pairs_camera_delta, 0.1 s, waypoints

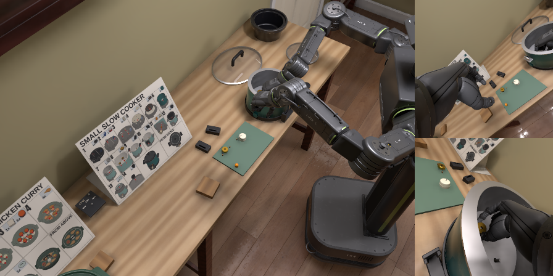R 261 -157 1782, -2 72 70, -99 -9 7, 6, tips 2 26 105, 24 52 105, 5 38 59, -9 35 52, -18 34 47. L 189 -92 1420, 1 60 80, 76 52 -39, 20, tips 13 -17 104, 13 -62 105, 6 -37 62, -9 -34 55, -19 -34 49. Base. Camera 1399, 0 -60 -80

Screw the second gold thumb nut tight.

R: position x=+0 y=+0 z=-1 grip=-6 thumb thumb_x=+14 thumb_y=+11 thumb_z=-4 index index_x=-8 index_y=-9 index_z=-4 middle middle_x=+0 middle_y=+0 middle_z=-1 ring ring_x=+0 ring_y=+0 ring_z=-1 little little_x=+1 little_y=+0 little_z=-1 | L: position x=+0 y=+0 z=+0 rotation rx=-0.3 ry=+0.0 rz=+0.4 grip=+1 thumb thumb_x=+1 thumb_y=+1 thumb_z=+0 index index_x=+1 index_y=+0 index_z=+0 middle middle_x=+0 middle_y=+0 middle_z=+0 little little_x=+0 little_y=+0 little_z=+0 | base forward=-1 left=+0 turn_left=+0.0
